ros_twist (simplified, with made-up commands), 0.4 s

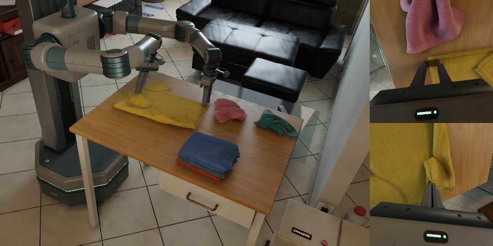R 421 21 817, -14 -28 -95, -38 -87 31, 2. L 728 170 774, 0 -1 -100, 7 -100 1, 32. Base. Camera 1189 -1152 1728, -31 72 -62, 89 45 7

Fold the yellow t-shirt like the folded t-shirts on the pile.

right_twist: {linear: {x: 0.002, y: 0.016, z: -0.035}, angular: {x: -0.04, y: 0.00, z: -0.15}}
right_gripper: {position: 0.000}
left_twist: {linear: {x: 0.000, y: 0.000, z: 0.000}, angular: {x: 0.00, y: 0.00, z: 0.00}}
left_gripper: {position: 0.032}
cmd_vel: {linear: {x: 0.000, y: 0.000}, angular: {z: 0.000}}
